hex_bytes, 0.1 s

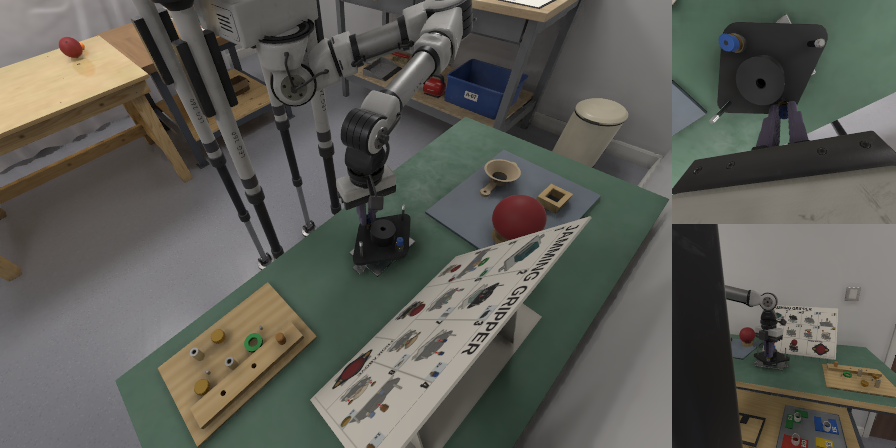R 21 542 460, 1 100 0, -93 1 -37, 12. Base. Camera 618, -7 77 63, 100 9 0

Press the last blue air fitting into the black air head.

8008007CD800800800F0A800800800
